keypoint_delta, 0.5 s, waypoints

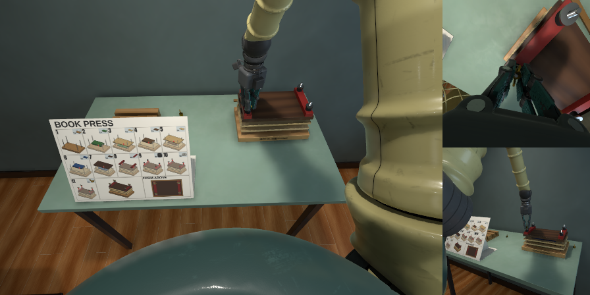R 104 530 635, 0 100 0, 89 -1 46, 14. Head -14 52. Camera 722, 0 78 62, 100 0 0

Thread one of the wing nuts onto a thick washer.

R500504499510500524488501477
